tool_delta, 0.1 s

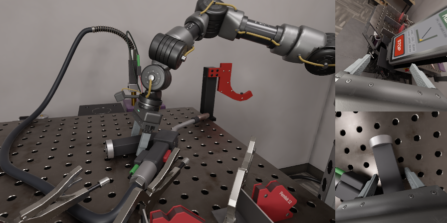R -83 306 565, -27 96 -11, -38 0 92, 73. L 556 90 234, -81 59 -1, -25 -33 91, 110. Camera 327, 1 33 94, 100 -3 0

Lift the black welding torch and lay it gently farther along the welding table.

R501500475 L500500500
